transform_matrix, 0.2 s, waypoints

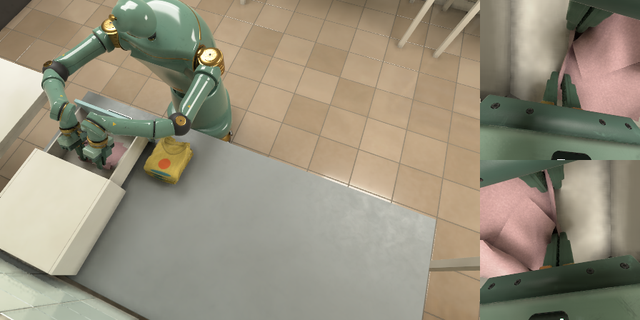R 725 -90 47, 44 17 -88, 90 2 44, 2. L 729 -4 47, 45 -10 -89, -89 0 -45, 9. Base. Camera 886 690 1060, -35 -17 -92, -38 92 -2
right matrix: -0.092 0.895 0.436 0.725 0.985 0.018 0.173 -0.090 0.147 0.445 -0.883 0.047; gripper: 0.002
left matrix: -0.045 -0.894 0.447 0.729 -0.994 -0.002 -0.105 -0.004 0.095 -0.449 -0.889 0.047; gripper: 0.009
base: 0.000 0.000 0.000

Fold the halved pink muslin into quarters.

right matrix: -0.092 0.895 0.436 0.726 0.985 0.018 0.172 -0.090 0.147 0.445 -0.883 0.045; gripper: 0.000
left matrix: -0.043 -0.894 0.446 0.730 -0.995 -0.004 -0.104 -0.004 0.095 -0.448 -0.889 0.043; gripper: 0.005
